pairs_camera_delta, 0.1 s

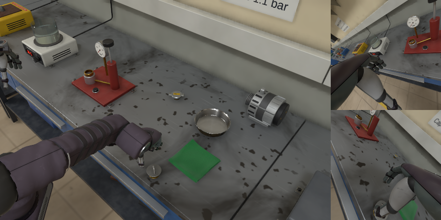R -70 157 980, 2 69 73, 21 -71 67, 73, tips 15 -2 140, 24 86 140, 6 87 141, -9 32 70, -22 32 63. L -585 -130 1055, 0 73 68, 5 68 -73, 114, tips 15 24 137, 21 -109 141, 4 -109 141, -13 -110 136, -28 -111 118. Camera 856, 0 -73 -68

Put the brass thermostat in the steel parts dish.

R: position x=+21 y=+21 z=-21 rotation rx=-0.1 ry=-0.1 rz=+0.0 grip=+1 thumb thumb_x=+0 thumb_y=+0 thumb_z=+0 index index_x=+0 index_y=+0 index_z=+0 middle middle_x=+0 middle_y=+0 middle_z=+0 ring ring_x=+0 ring_y=+0 ring_z=+0 little little_x=+0 little_y=+0 little_z=+0 | L: position x=+0 y=+0 z=+0
